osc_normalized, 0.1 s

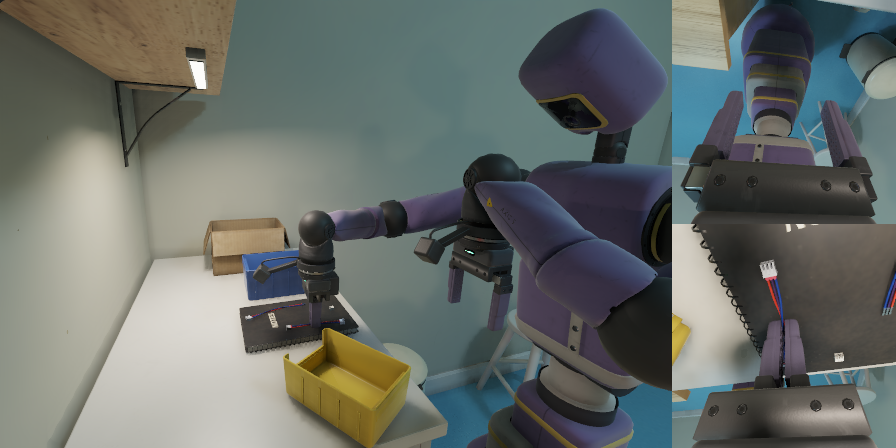R 444 -211 25, 0 0 -100, -9 -100 0, 2. L 277 -1 133, 0 0 -100, 0 -100 0, 68. Camera 608 317 349, -34 -91 -24, -94 35 3

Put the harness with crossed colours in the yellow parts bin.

[0.000, 0.000, 0.000, 0.000, 0.000, 0.000, 1.00, 0.000, 0.000, 0.000, 0.000, 0.000, 0.000, -1.00]
